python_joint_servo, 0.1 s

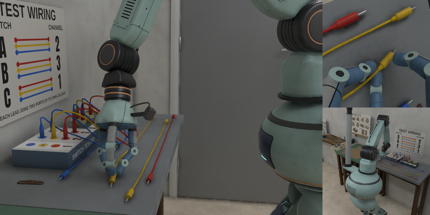R joints -16 39 110 49 29 -65, 414 229 21, -5 40 -92, 82 54 19, 18, tips 0 -8 147, 30 17 146, -7 4 147. Torso joints 278. Base. Camera 224 885 308, 13 -97 -22, -99 -14 0
arm.servo_j([-0.277, 0.683, 1.921, 0.856, 0.503, -1.126])
arm.gripper.move(0.018)
arm.move_thumb(0.000, -0.008, 0.147)
arm.move_index(0.030, 0.017, 0.146)
arm.move_middle(-0.007, 0.004, 0.147)
torso.move(0.278)
base.move(0.000, 0.000, 0.000)

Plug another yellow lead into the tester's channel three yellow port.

arm.servo_j([-0.221, 0.707, 1.925, 1.051, 0.592, -1.356])
arm.move_thumb(0.000, -0.007, 0.147)
arm.move_index(0.031, 0.018, 0.146)
